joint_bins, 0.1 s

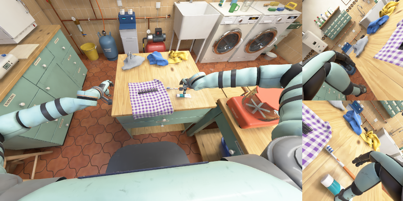R joints 73 67 -98 106 48 -54 104, 503 -266 886, 0 0 -100, 100 -5 0, 81, tips 13 -8 104, 18 86 105, 3 88 105. L joints 42 62 -60 118 25 -64 93, 499 196 933, 33 -6 -94, -93 16 -34, 50, tips 13 -8 104, 18 -71 105, 3 -70 105. Torso joints 309. Base. Head -6 54. Camera 96 -7 1424, 53 -6 -85, -10 -100 1

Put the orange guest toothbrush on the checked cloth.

131 125 126 122 130 131 126 207 128 130 128 128 126 128 128 125 128 129 129 129 129 129 127 128 159 128 128 128 128 128 128 128 128 128 126 128 128 128 128 128
